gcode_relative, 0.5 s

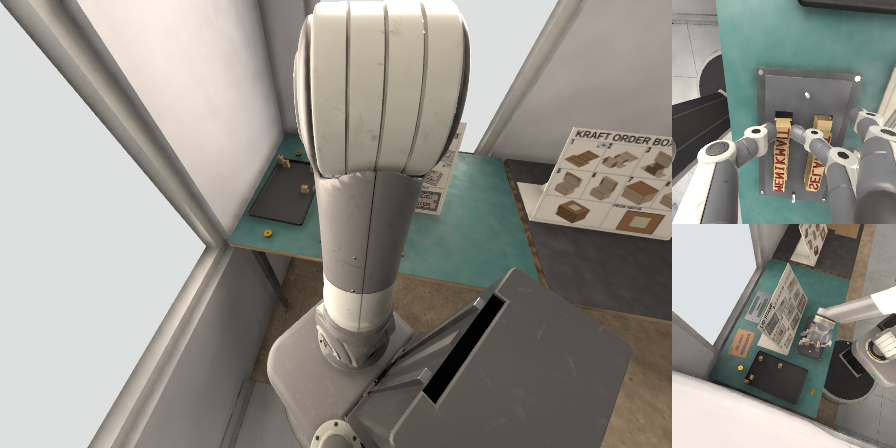R 300 -221 55, -4 7 -100, 60 -80 -8, 15, tips 0 -21 175, 30 94 176, 0 17 178, -30 102 174. Base. Head -42 54. Camera -7 107 679, 43 -40 -81, -68 -74 0

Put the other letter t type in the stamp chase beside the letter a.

G91 G1 X-5.8 Y-0.6 Z-7.2 A-5.2 B-3.5 C0.2 S0.5
